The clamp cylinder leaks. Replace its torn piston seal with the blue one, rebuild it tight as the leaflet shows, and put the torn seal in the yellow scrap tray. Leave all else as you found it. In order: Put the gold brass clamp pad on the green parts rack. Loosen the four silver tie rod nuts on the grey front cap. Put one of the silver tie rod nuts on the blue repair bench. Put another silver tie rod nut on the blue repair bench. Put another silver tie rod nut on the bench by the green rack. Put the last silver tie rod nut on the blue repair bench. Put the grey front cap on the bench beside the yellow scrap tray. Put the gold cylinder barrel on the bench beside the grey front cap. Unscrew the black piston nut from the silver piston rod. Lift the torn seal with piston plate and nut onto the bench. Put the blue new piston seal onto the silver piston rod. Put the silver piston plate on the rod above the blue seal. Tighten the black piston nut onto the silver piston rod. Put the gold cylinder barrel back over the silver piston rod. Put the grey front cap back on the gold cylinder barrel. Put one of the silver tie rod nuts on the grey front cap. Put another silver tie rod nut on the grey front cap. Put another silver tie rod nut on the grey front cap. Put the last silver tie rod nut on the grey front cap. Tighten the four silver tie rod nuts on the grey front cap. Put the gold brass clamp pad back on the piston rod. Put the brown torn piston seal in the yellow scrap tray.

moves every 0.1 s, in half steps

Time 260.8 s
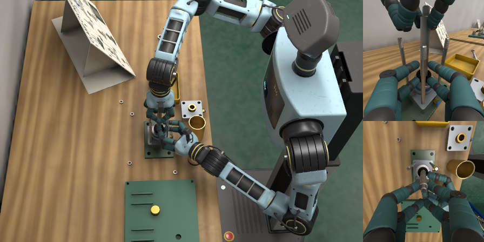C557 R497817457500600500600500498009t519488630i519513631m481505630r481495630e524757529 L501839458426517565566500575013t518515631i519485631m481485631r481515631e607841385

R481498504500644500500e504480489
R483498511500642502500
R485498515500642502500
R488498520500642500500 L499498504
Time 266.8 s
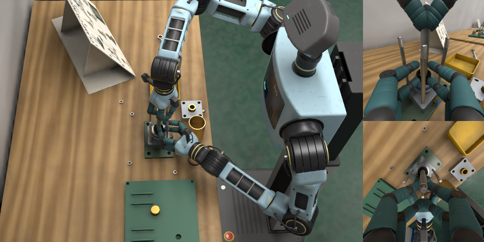C557 R500817459500600500575500566009t518488630i519513631m481505630r481495630e524759532 L501840458426517565566500575013t518515631i519485631m481485631r481515631e607841385

R484498487500644500500
R483498492500644500500
R482498496500644502500e503482486
R479498502500644502500e504480489
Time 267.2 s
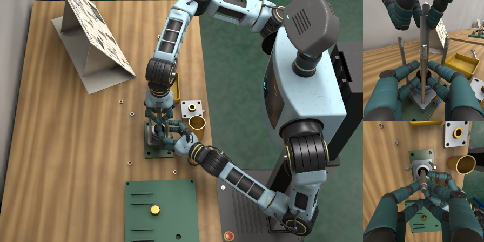C557 R497817457500600500600500498009t518488630i519513631m481505630r481495630e524757529 L501840458426517565566500575013t518515631i519485631m481485631r481515631e607841385

R480498506500642500500
R482498510500642500500
R485498513500642500500
R486498520500644500500 L499498504
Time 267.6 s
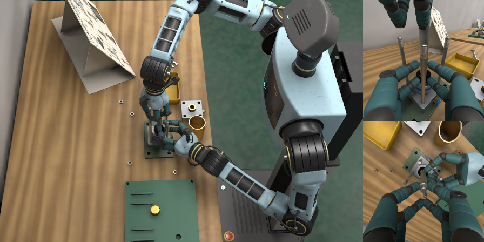C557 R493817459500600500557500418009t518488630i519513631m481505630r481495630e525754528 L501840458426517565566500575013t518515631i519485631m481485631r481515631e607841385

R491498523500636500500 L497498505
R494498519500596500500 L494498509
R498498510500552500500 L492500509
R501498504
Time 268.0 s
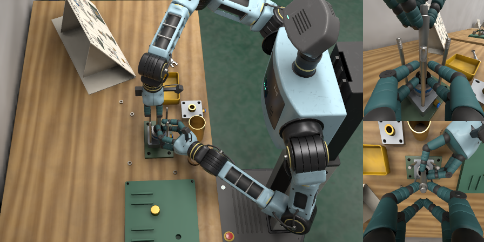C557 R492817461500600500507500400009t518488630i519513631m481505630r481495630e525752530 L500839459426517565566500575013t518515631i519485631m481484631r481515631e606842386

Lr500501500
hold
Lm500502500
Lr500500501
R502498500500496500500
R502496498500476500500 L499498506
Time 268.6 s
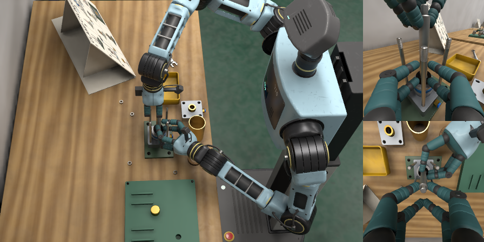C557 R492817461500600500508500400009t518488630i519513631m481505630r481495630e526752530 L500839459426518565566500575013t518515631i519485631m481484631r481515631e606842386

R503494495500450500500 Lm500502500
R506494491500412500500 Lr500500501
R509494487500380500500
R513496484500358500500 Lr500498500
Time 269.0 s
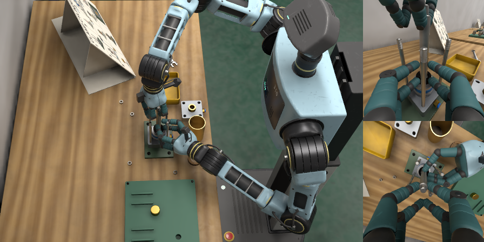C557 R492817460500600500547500412009t519488630i519512631m481505630r481495630e525754529 L500839459426518565566500575013t518515631i519485631m481486631r481517632e606842386

R518496483500350500500 Lm500501501
R521496486500350500500e495510493 L499500504r500497499
R524496491500352500500e496508497 Lm500500501r500496499
R525496497500352500500i501461470e497510504
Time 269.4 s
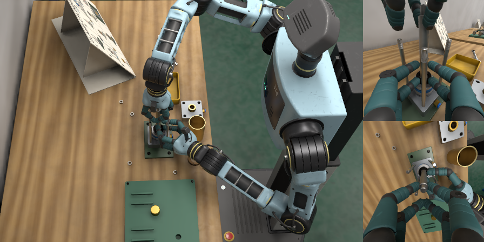C557 R495817457500600500598500480009t519488630i519512631m481505630r481495630e524756528 L500839458426518565566500575013t518515631i519485631m481486631r481517632e606841386

R526496503500352500500i501461470e498510508 L499500506r500496499
R525496507500350500500t499525486i501461470 Lr500495499
R524496511500350500500i501461470
R521496517500350500500i501461470
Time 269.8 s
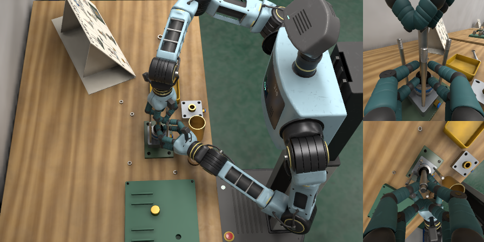C557 R499817458500600500571500571009t519488630i519513631m481505630r481495630e524759530 L500839458426518565566500575013t518515631i519485631m481485631r481516632e606842386

R518498520500350500500i501461470
R512498523500350502500i501461470 Lr500495498
R507498524500350502500i501461470
R503498525500350500500i501461470
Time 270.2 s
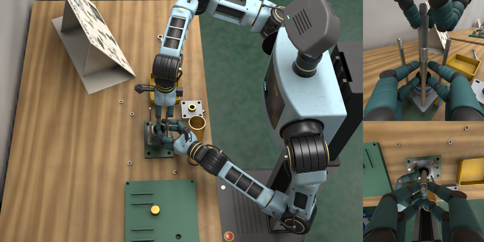C557 R501817462500600500491500600009t518488630i519513631m481505630r481495630e524762534 L500839458426518565566500575013t518515631i519485631m481484631r481516631e606841386

R499498524500352500500i501461470
R493498523500350500500i501461470e503508517
R490498520500350500500i501461470
R484498517500350500500i501461470 L494500507m500499501r500494498
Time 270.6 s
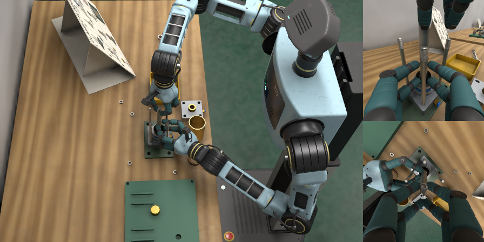C557 R500817465500600500418500557009t519488630i519513631m481505630r481495630e524764537 L500839458426518565566500575013t518515631i519485631m481486631r481516631e607841386

R481496514500350500500i501461470 L494500509
R480496508500350500500i502460470 L494500509m500499501
R479496502500350500500i502460470 Lm500498502r500493498
R478498496500350500500i502461470 Lm500498501r500493498
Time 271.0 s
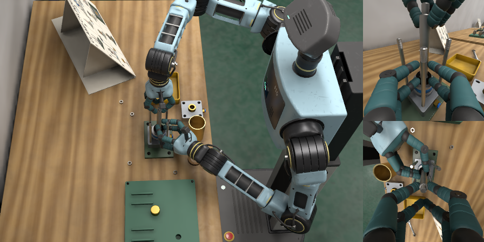C557 R496817466500600500401500484009t519488630i519513631m481505630r481495630e524766538 L500839459426518565566500575013t518515631i519485631m481486630r481518631e606842386

R479498492498356500500i502460470 Lr500491498
R485498493498396500500i502461470 Lm500497502
Ri502461470 Lr500491498
Ri502461470 Lr500490497
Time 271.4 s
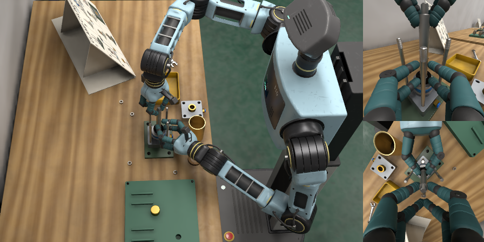C557 R493817465500600500431500427009t519488630i519513631m481505630r481495630e523768535 L500839459426518565566500575013t518515631i519485631m481486630r481517632e606842386

R502496500500496500500i502461470 Lr500490497
Ri502461470 Lm500497503r500490497
R502498500i502461470
R502502500i502461470 L492500509m500496503
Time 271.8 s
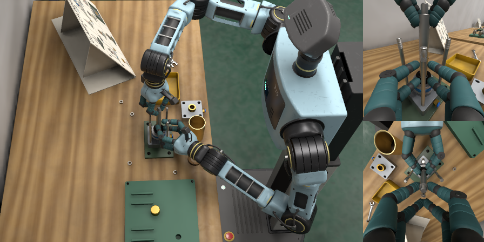C557 R493817465500600500433500426009t519488630i519513631m481505630r481495630e523768535 L500839458426518565566500575013t518515631i519485631m481486631r481515631e606842386

R502508500i502461470 L492502511502502502500r500491497
Ri502461470 L490500510502508502500
Ri502461470 L490500510502514502500
Ri502461470 L488498508502522502500m500496503
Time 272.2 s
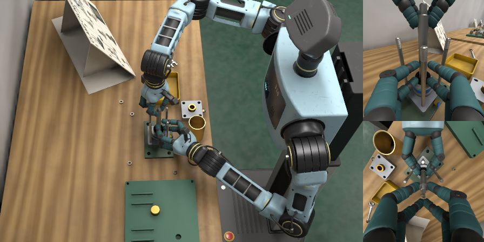C557 R493817465500600500433500426009t518488630i519513630m481505630r481495630e523768535 L500840459429518568569500572013t518515631i519485631m481481633r481514631e604841383

Ri502461470 L489500506502526502500
Ri502461470 L489500504500528502500m500503500
Ri502461470 L489500502500528500500m500505499r500493498
Ri502461470 L491500504500526500500m500507499
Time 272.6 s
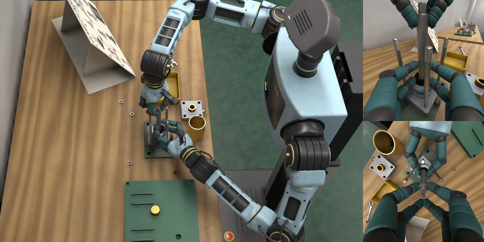C557 R493817465500600500433500426009t518488630i519512630m481505630r481495630e523768535 L499840459439518577579500562014t518515631i519484631m481477634r481515631e592835369

Ri502461470 L491500502500522500500m500509498
Ri502461470 L491500502m500510497
Ri502461470 Li500501499m500511496
Ri502461470 Lm500511496r500490497
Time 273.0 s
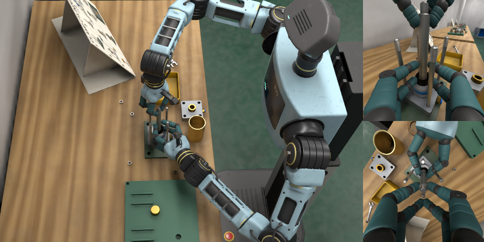C557 R493817465500600500433500426009t518488630i519512630m481505630r481495630e523768535 L498840459447518583584500554014t518515631i519485631m481480633r481518632e584830362

Ri502461470 Lm500512496
Ri502461470 Lm500512496r500488496
R502500502500500500500i502461470 Lm500513496
Ri502461470 Li500500501r500487496
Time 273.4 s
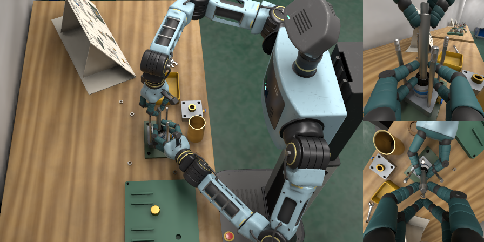C557 R493817465500600500433500426009t518488630i519512630m481505630r481495630e523768535 L498840459447518583584500554013t518515631i519485631m481481632r481518632e584829362

Ri502461470 Lm500514495r500486496
Ri502461470 Lm500515495
R502500502500500500500i502461470 Lr500485496
Ri502461470 Lm500515495r500484495
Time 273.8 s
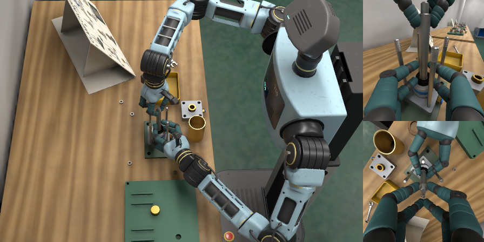C557 R493817465500600500434500425009t518488630i519512630m481505630r481495630e523768535 L498840459447518583584500554014t518515631i519485631m481482632r481519632e584829362

Lm500516495r500483495
Rm500466470r500534470 Lm500517494
Rt500524487i500462472m500468472r500533472 Lt500501500i500499500m500516494
Rt500512495i500479490m500484489r500516489 L508500502502492502500t500513500i500487500m500503496r500496496
R502504502t500499500i500501500m500504500r500496500 L519498496502480502500t500525500i500475500m500489498r500510498
R504504503500502500500t500498500i500502500m500506501r500493501 L536498485502466502500t500527500i500472500m500478499r500521499
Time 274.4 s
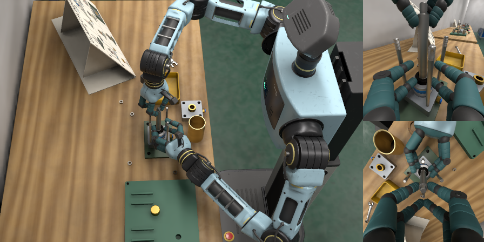C557 R493817465500600500434500425012t518486630i519514631m481507629r481493630e523768535 L500840458442517580581500559045t518533632i519471632m481477630r481522630e587831363

Rt500496500i500504500m500508501r500492501 L548496473500458500500i500478499m500475499r500525500
R504502501t500488500i500511500m500518501r500482501 L555500460500462500500i500482498m500481500r500519500
Rt500476500i500526499m500528501r500472501 L558502455498474500500i500492499r500511500
R502490500t500468501i500533500m500535501r500465501 L562506456498490500500t500501500i500498500m500495501
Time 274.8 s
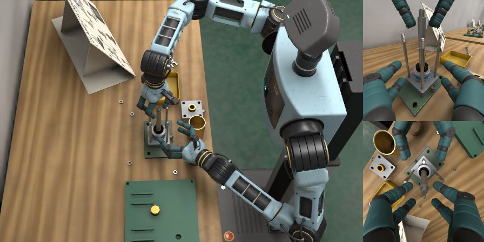C557 R493818465500600500433500426047t518468631i519531631m481529631r481472632e523768535 L508840452428518567568500573077t518545631i519452631m481455630r481544631e610836373

R500476500t500472501i500529500m500532500r500468500 L563508460498502500500i500501500m500498501
R505458505500510500500t500484500 L566510465500508498500i500502500
R514448513500526500500 L568510467500512498500r500501500
R527462528500552500500 L569510471498516498500
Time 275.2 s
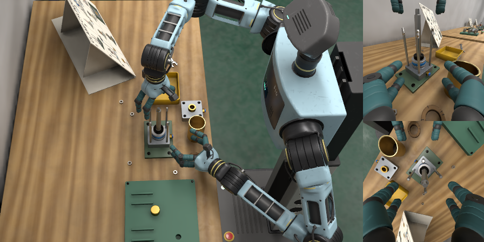C557 R494811466500600500427500432091t518446631i519553631m481554631r481446631e523766536 L519841445431519570571500570076t518546631i519454631m481454631r481546631e617827361

R540492543500578500500m500501500 L570512476496518497500
R548522555500598500500 L570516486496524497500
R553536560500606500500m500499500r500501500 L570520498496528497500
R555540560500610498500 L560522516496530497500
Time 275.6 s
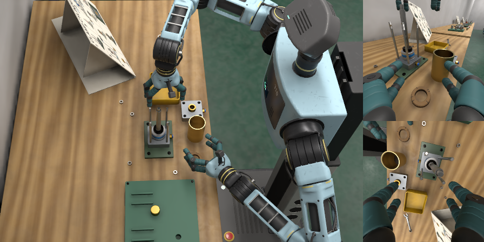C557 R502814475499600500402499481092t518446631i519554631m481554631r481446631e526766545 L531844443442521578580500560076t518546631i519454631m481454631r481546631e611811345

R555540558500610498500 L546522534495530497500
R555540558500610498500e532506562 L532520543495526497500
R555542560500610498500 L522514543496520497500
R555548560500610498500 L514510533496514497500
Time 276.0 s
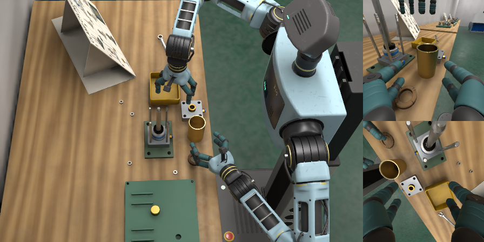C557 R511821485499600500410499544092t518446631i519554631m481554631r481446631e532767557 L536847450453523585587500548075t518546631i519454631m481454631r481546631e601808342

R555556558500610498500 L508504520498508500500
R554568556500608498500
R552580554500606498500
R549580551500596500500
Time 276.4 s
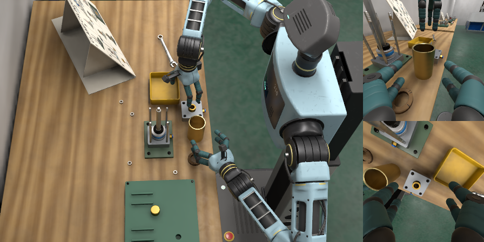C557 R519833494500600500454500589092t518446631i519554631m481554631r481446631e539772566 L537848452455524586589500546075t518546631i519454631m481454631r481546631e598809342

R542574543500582500500
R534560534500564500500
R525546526500548500500
R515528515500530500500
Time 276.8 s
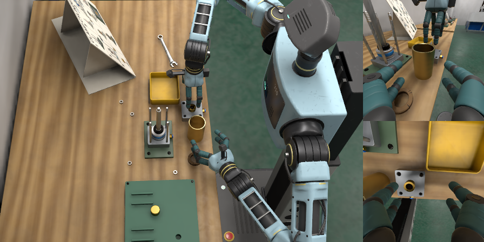C557 R525843500500600500490500600092t518446631i519554631m481554631r481446631e545777572 L537848452455524586589500546075t518546631i519454631m481454631r481546631e598809342

R509514508
hold
hold
hold
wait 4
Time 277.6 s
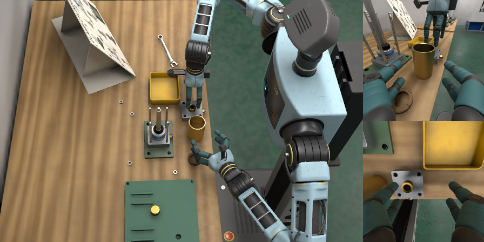C557 R525844500500600500494500600092t518446631i519554631m481554631r481446631e546778573 L537848452455524586589500546075t518546631i519454631m481454631r481546631e598809342

L498498510
L492498521
L482500539
L473500554
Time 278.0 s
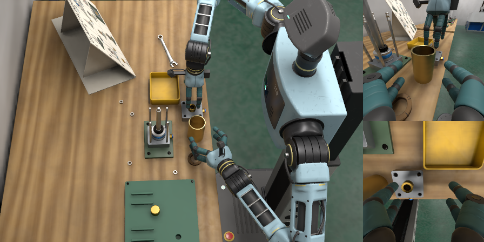C557 R525844500500600500494500600092t518446631i519554631m481554631r481446631e546778573 L535848456455524586589500546075t518546631i519454631m481454631r481546631e598813345

L470500557
L473498554
L482498539
R502500498 L488498526
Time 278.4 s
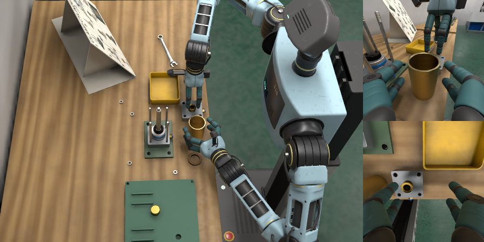C557 R525844500500600500494500600092t518446631i519554631m481554631r481446631e546778573 L530848465455524586589500546075t518546631i519454631m481454631r481546631e597824354

hold
hold
L502500500
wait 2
Lt500489500i500513500m500512500r500488500
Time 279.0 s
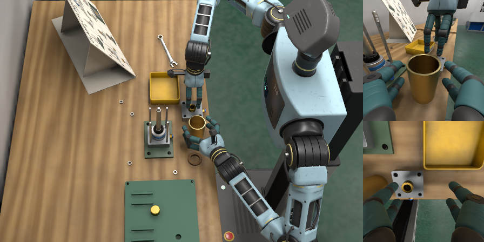C557 R525845500500600500494500600092t518446631i519554631m481554631r481446631e546778573 L529848466455524586589500546075t518546631i519454631m481454631r481546631e597826356

hold
Lt500489500i500512500m500511500r500488500
Lt500488500i500512500m500512500r500488500
Lt500498500i500499500m500512500r500499500
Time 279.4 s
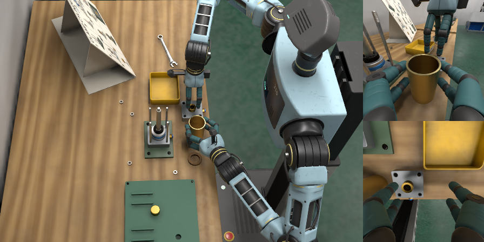C557 R525845500500600500494500600092t518446631i519554631m481554631r481446631e546778573 L530848466455524586589500546052t518533632i519465631m481465632r481534631e597826356

Lt500495499i500509499m500509499r500492499
Lt500489497i500520496m500518496r500482496
Lt500482496i500527493m500526493r500473493
Lt500483496
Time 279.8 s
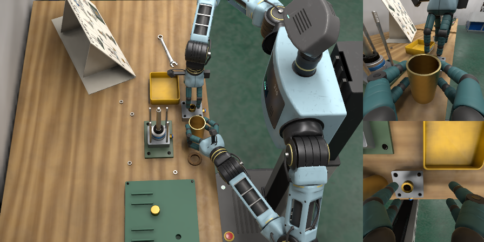C557 R525845500500600500494500600092t518446631i519554631m481554631r481446631e546778573 L529848466455524586589500546050t518533631i519467631m481467632r481534631e597826356

Lm500525493
hold
L502498500
L502490500
L502476500
L498456500e493496494
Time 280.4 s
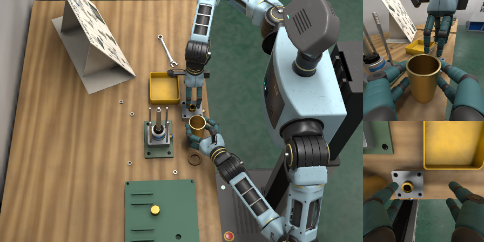C557 R525845500500600500494500600092t518446631i519554631m481554631r481446631e546778573 L529846466455524586589500546050t519533631i519467631m481467631r481534631e598826356

L494440499500502500500e486492491
L482420496500506500500e460482484
L471406494500512500500e437472479
L459394492502516500500e413460474
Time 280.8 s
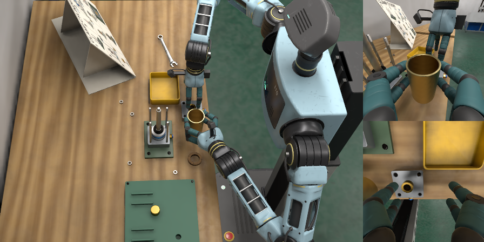C557 R525845500500600500494500600092t518446631i519554631m481554631r481446631e546778573 L527834465458525587590500544050t519533631i519467631m481467631r481534631e593824354

Re498494498 L451390492502520500500e405452476
L445386491502520500500
L441386490500522500500
L439386489500522502500
